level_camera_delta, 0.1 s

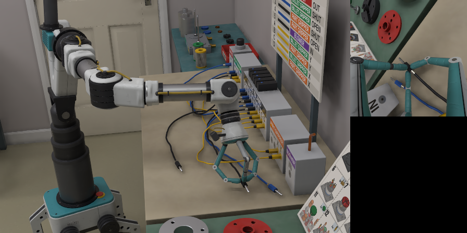R 153 854 1195, 13 82 -55, -19 57 80, 11, tips 0 -10 165, 12 5 165, -12 5 165. Base. Camera 877, -3 45 89, 100 6 0

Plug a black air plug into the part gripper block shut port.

R500500500500500500489t500502500i484498491m516496491 B500500500
